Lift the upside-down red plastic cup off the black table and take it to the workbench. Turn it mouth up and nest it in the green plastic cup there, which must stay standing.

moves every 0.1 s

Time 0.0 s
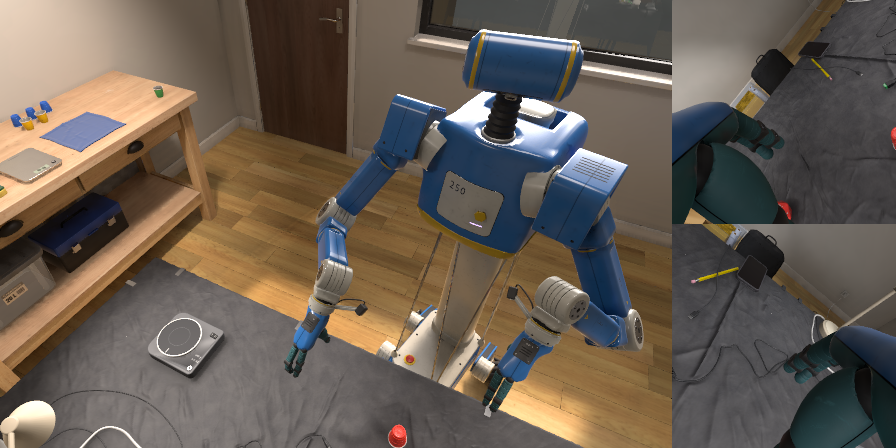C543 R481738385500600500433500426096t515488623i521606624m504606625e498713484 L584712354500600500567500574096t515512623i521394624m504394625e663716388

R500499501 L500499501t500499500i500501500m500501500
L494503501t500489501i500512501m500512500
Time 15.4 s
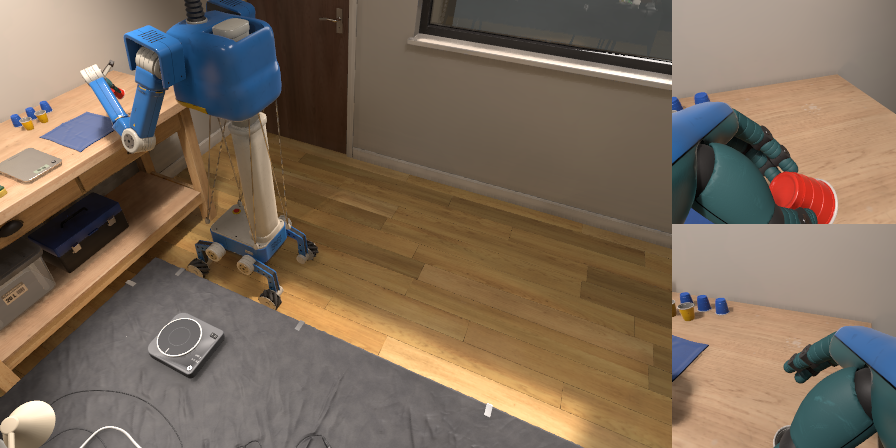C543 R281712765470577443411500546096t515488623i521606624m504606625e388719771 L250715704530577557589500454031t515477625i521432625m504431625e304724614

R494500497493500504500t500509501i500491501m500491500 L501499509507500497500
R489500495487500507500t500512501i500488501m500488500 L503499518514500493500
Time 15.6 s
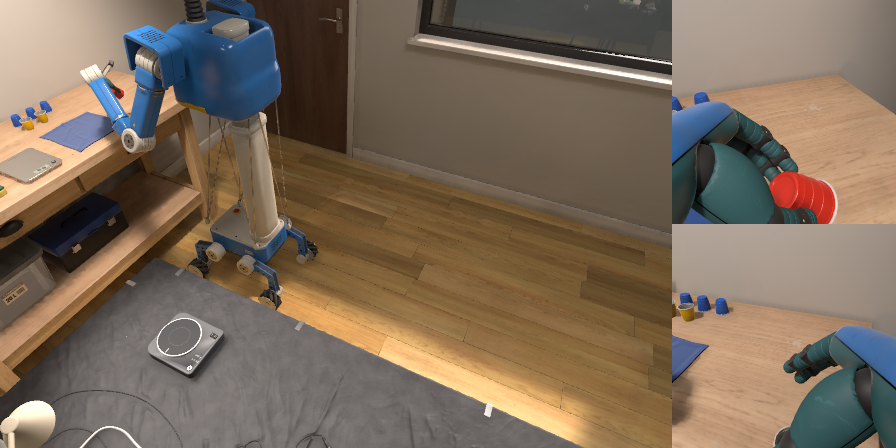C543 R281712765469575441411500546096t515490624i521603625m504604625e388719770 L249714705530575559589500454031t515477625i521432625m504431625e305725615

R485502493482500509500t500513501i500487501m500488500 L505500524518500490500
R485501492481500510500t500512500i500489500m500488500 L505500525518500490500
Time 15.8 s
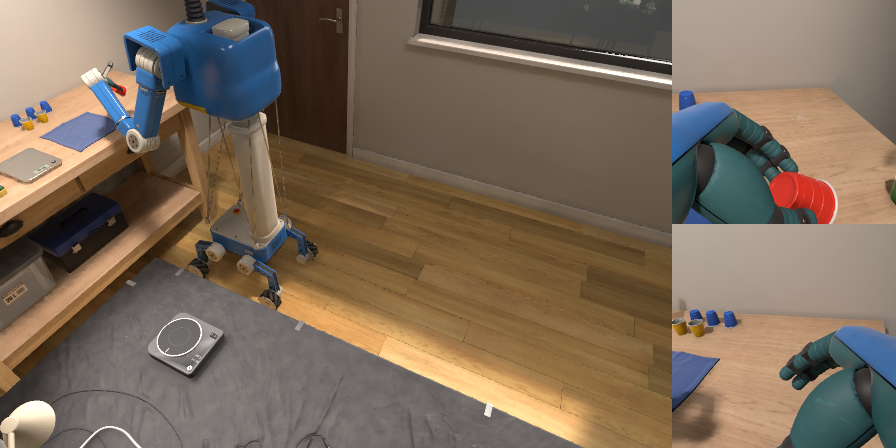C543 R278712763465566433411500546080t515499624i521594626m504595625e387721767 L251714711535565567589500453031t515477625i521432625m504431625e308726618

R484502491481500510500t500501500i500499500m500499500 L504500525519500491500e515507516
R484502491481501510500t500505500i500497500m500498500 L504500526519500491500e509504507
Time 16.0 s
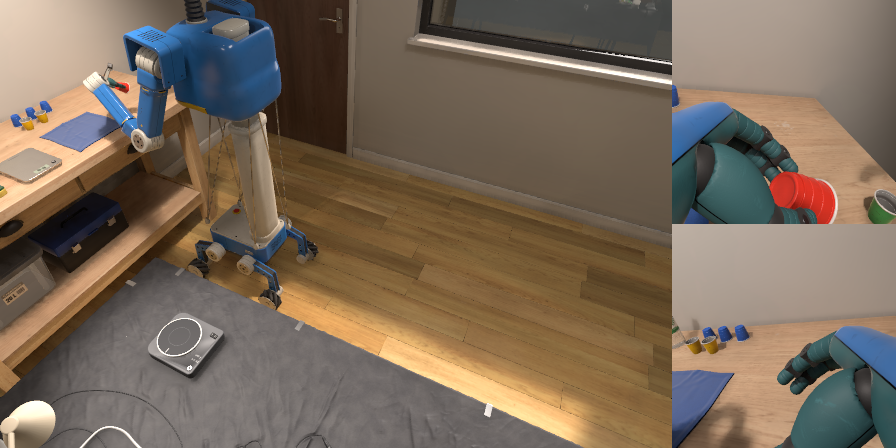C543 R274712761461554425411500546070t515504624i521589626m504590625e386724762 L251714716539554574588500453031t515477625i521432625m504431625e311728621

R484502490481501510500t500505500i500496500m500495500 L505500525519500490500e502501498
R485502489482500510500t500505500i500496500m500495500 L505500525519500490500e501500500
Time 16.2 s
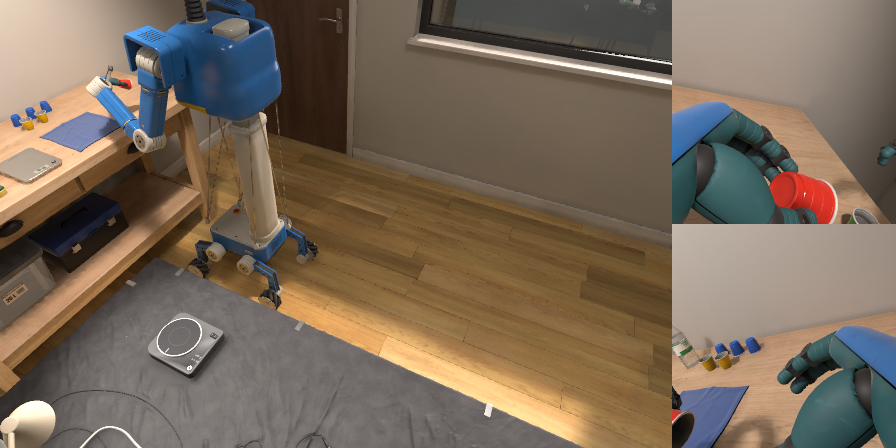C543 R271712760458541419412500547068t515506625i521588626m504590625e384726758 L252714721543542580588500453031t515477625i521432625m504431625e311728621

R486502487482500510500t500503500i500496500m500495500 L505500525519500490500e502500502
R488502486482500510500t500502500i500499500m500499500e493506479 L505500526519499491500e503501508
